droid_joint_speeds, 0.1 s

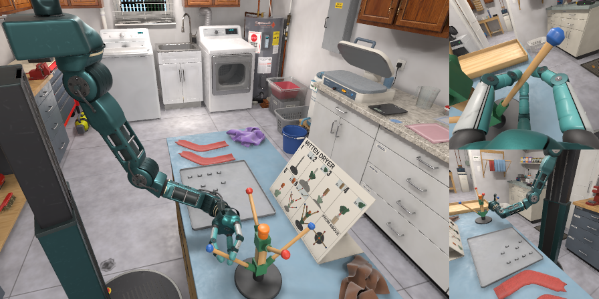R joints 36 14 56 -121 -63 -107, 292 -439 149, -48 -86 -19, -59 47 -66, 18, tips 0 -13 152, 18 10 155, -16 9 153. Torso joints 806. Base. Camera 7 -872 834, 45 73 -52, 85 -52 1

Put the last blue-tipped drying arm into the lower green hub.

[0.00, -0.01, 0.01, 0.00, 0.00, 0.00, 0.86, 0.000, 0.000, 0.000, 0.000, 0.000, 0.000, 0.000, 0.000, 0.000, 0.000, 0.000, 0.000, 0.00]
